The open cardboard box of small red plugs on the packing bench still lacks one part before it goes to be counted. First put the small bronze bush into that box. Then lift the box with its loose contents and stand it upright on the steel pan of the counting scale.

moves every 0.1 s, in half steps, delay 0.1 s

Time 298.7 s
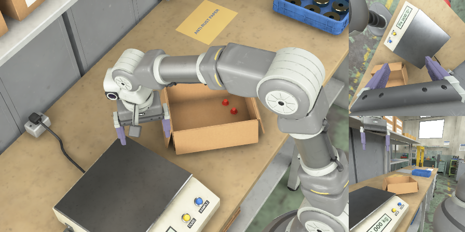C553 R466762435500600500401500485094e539678400

hold
R505502506500498500500
R511506514500496500500
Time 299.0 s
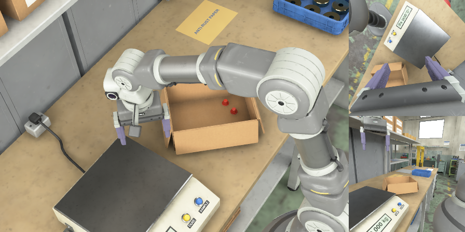C553 R466762435500600500401500484094e539678400

R526516530500492500500
R544526549500488500500
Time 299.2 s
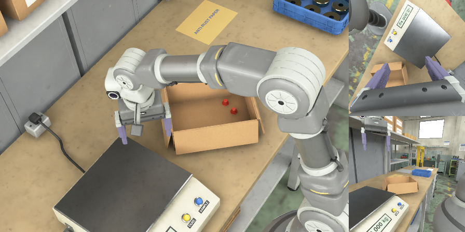C553 R467762436500600500401500483094e539678400

R557536569500484500500
R568542586500480500500
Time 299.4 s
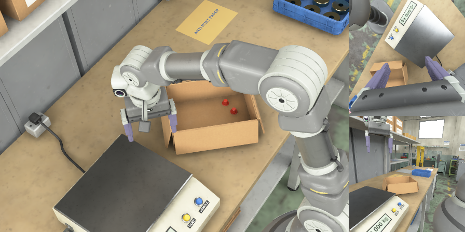C553 R471765441500600500402500479094e540678401

R574546594500478500500
R580548595500476500500
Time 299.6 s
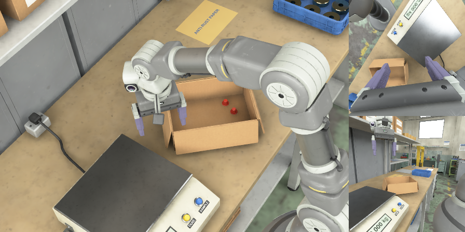C553 R477769449500600500404500473094e541678403

R583548595500476500500
R583548595502476499460
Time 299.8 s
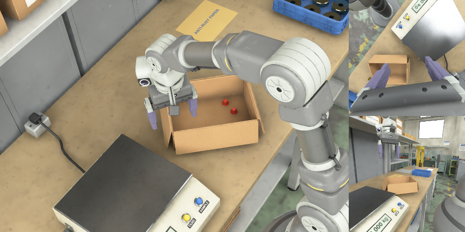C553 R484773457500600499406500466094e541678406

R580548595503476500460
R577548594503476500460
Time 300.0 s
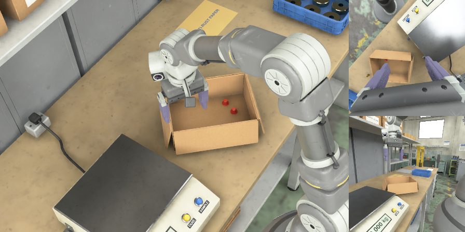C553 R491777465500600500409500459094e542679410

R578548596500478500460
R578546599500478500479
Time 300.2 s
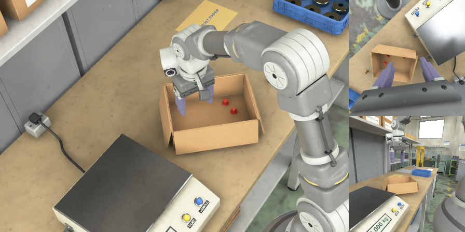C553 R497781474500600500412500452058e543680414

R579548600500476500500
R579548600503476500500
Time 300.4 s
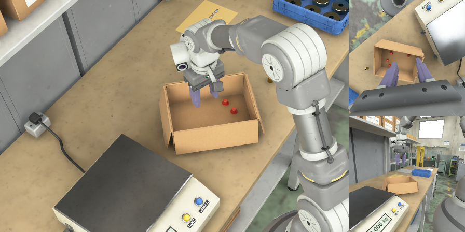C553 R504786482500600499415500447048e543683420

R582552601503476500500
R581554599502478499500
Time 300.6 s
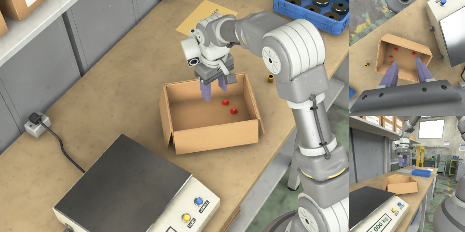C553 R511790491500600500420500440048e544685426

R581554599500476500500
R578554599500476500500
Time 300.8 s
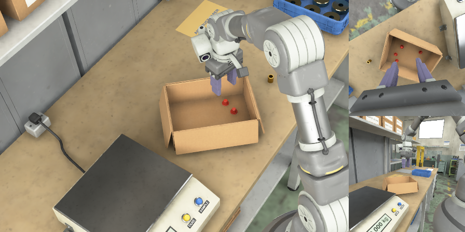C553 R518795500500600500424500435048e545689433

R578552599503476500500
R575554599503476500500
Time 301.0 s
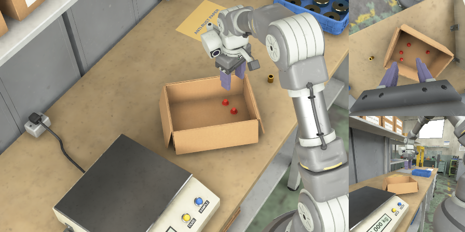C553 R525800509500600499429499429048e548694440

R574554597503476500500
R574556597503476500500
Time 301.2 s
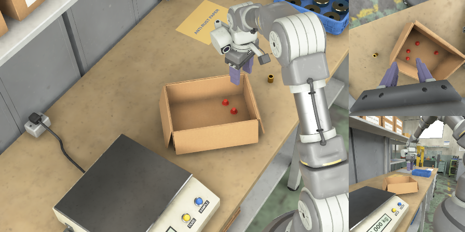C553 R532804517500600500435500424048e550699447

R576558596502478499500
R576560593502478499500
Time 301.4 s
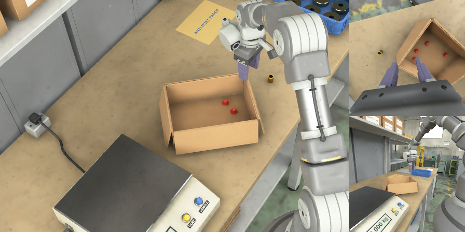C553 R538809526500600500440500420048e554705453

R575566591501476502500
R573570590501476502500
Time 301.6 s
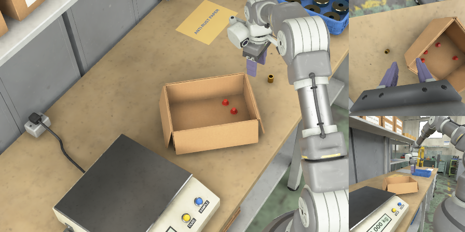C553 R545815534500600499446500416048e557713460

R569572584503478500500
R558572574503480500500
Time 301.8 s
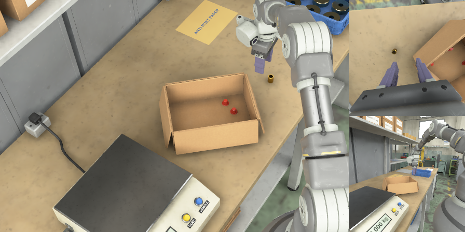C553 R552821542500600499452499412048e561722466

R542564553503484500500
R523550533502488499500
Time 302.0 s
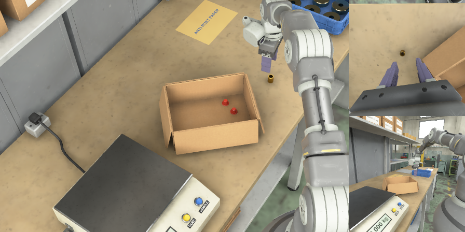C553 R557827548499600499458499409048e564732470

R510530515
hold
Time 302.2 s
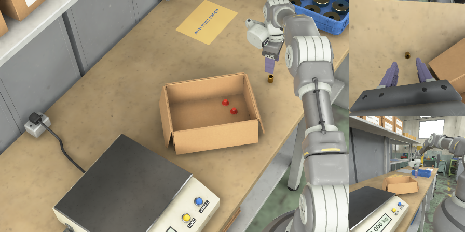C553 R559832550500600499461499408048e565740472

R498504501503498500500
hold
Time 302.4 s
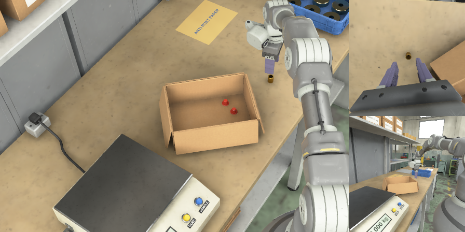C553 R559833551500600500461500408048e565742473

hold
R500500500
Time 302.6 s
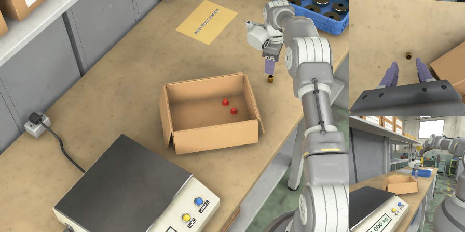C553 R559833551500600500462500408048e565741473

R499508498
R498520497
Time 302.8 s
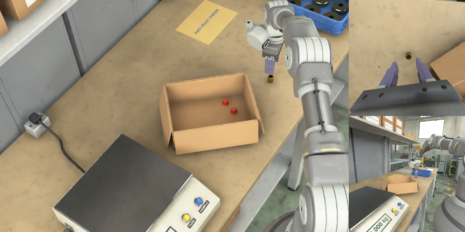C553 R559833551500600500462500408048e565741473

R495538494
R494552492
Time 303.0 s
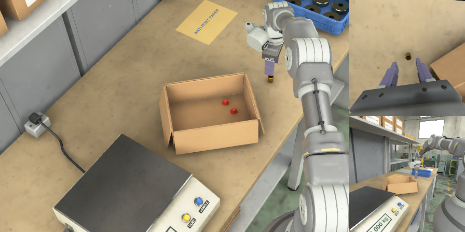C553 R558835550500600500462500408048e565742473

R495558494
R498552497
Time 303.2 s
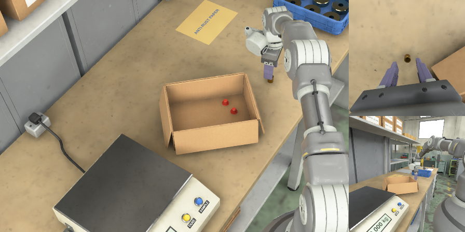C553 R558840550500600500462500408048e565744473

R500542500
R500532500
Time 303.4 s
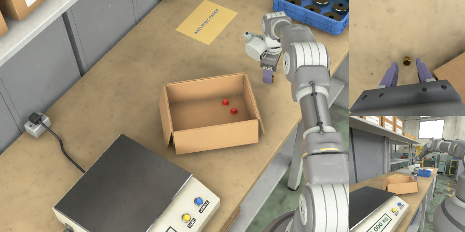C553 R558844550500600500462500408048e565747474

R500520500
hold
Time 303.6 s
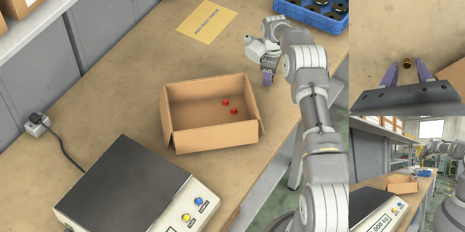C553 R558847550500600500462500408048e565749475

hold
hold
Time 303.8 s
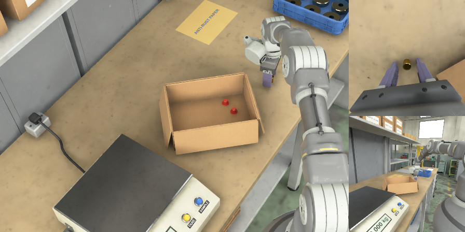C553 R558848550500600500462500408048e565750475

R500500500500500500460
R500500500500500500460
R500500500500500500460
hold
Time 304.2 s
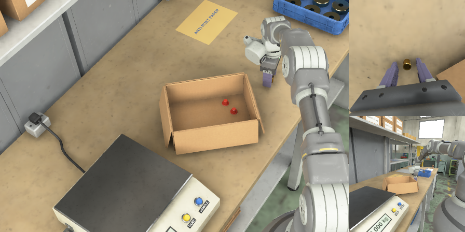C553 R558848550500600500462500408048e565750475

hold
R500498500500500500471
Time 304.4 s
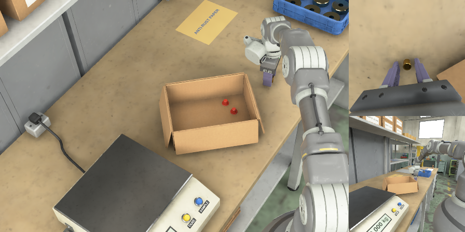C553 R558848550500600500462500408030e565750475

hold
hold
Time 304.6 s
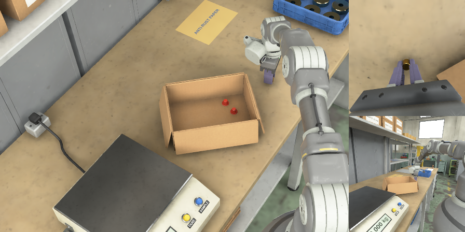C553 R558848550500600500462500408019e565751475

R500498497
R500490497
R500478497
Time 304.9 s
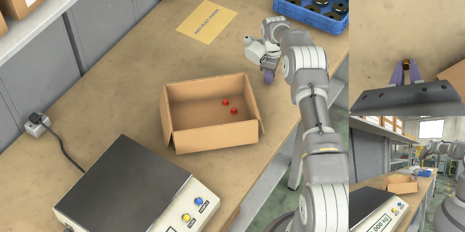C553 R558848550500600500462500408019e565750475

R499460498
R496448495
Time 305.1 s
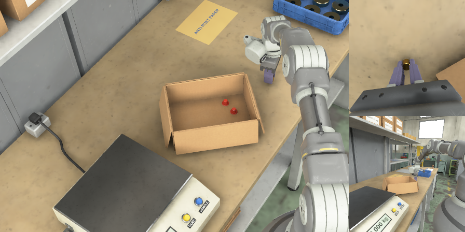C553 R558846550500600500462500408019e565749474

R492450493
R492458493
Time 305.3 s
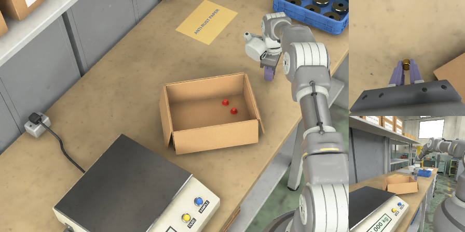C553 R558842550500600501462500408019e565746474

R493476495
hold
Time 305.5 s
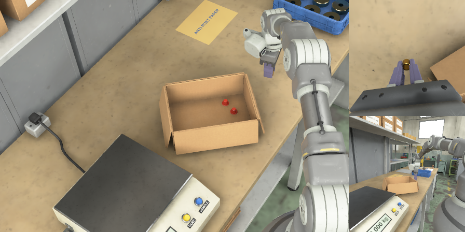C553 R557838549500600501462501408019e564742473

hold
hold
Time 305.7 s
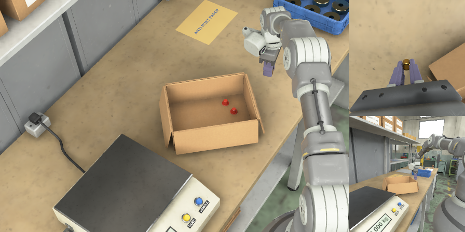C553 R556837549500600500462500408019e564741473

R498488497500498500500
R493474495500496500500
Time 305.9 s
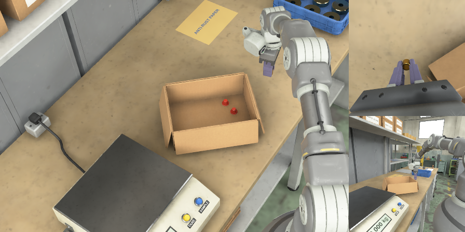C553 R556837549500600500462500408019e564741473

R486448488500490500500
R476428483500484500500
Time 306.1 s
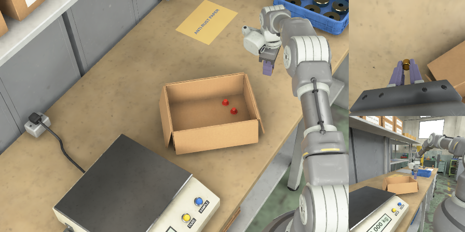C553 R556835548500600500463500407019e564740472

R462408469500478500500
R450402456499476498500
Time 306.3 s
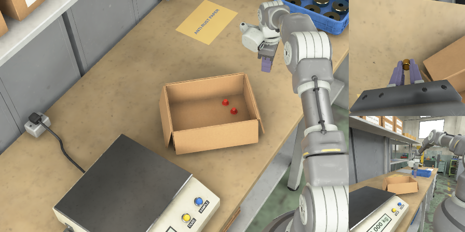C553 R554828547500600501468501405019e564735471

R433408441499474498500
R420424434497472500500
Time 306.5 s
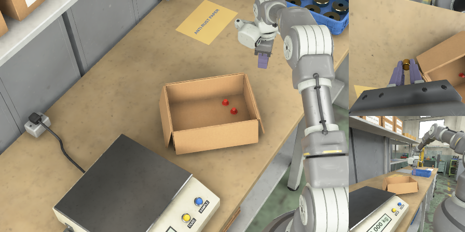C553 R549819543500600501475501403019e563727468

R408448425497472500500
R398470423497472500500
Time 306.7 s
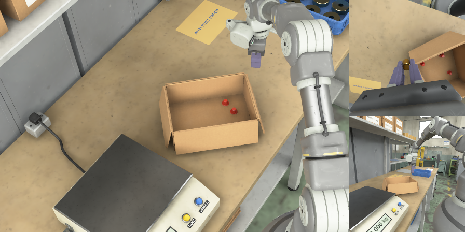C553 R542813537500600501484501401019e560719464

R393488419498474501500
R393496419498474501500
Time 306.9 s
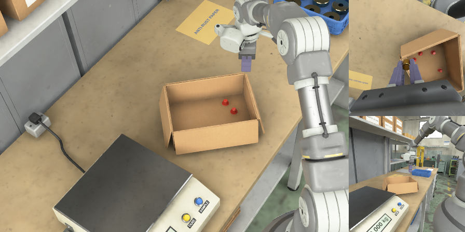C553 R533811530500600501492501400019e557713460

R394500418498474501500
R400504418500474500500
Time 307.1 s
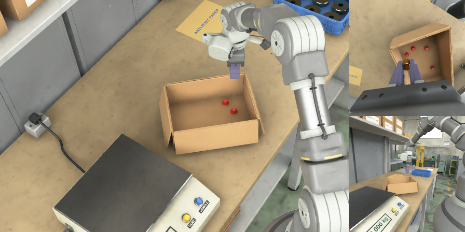C553 R524811523500600501500501400019e553709457

R410514425500478500500
R423524438500484500500
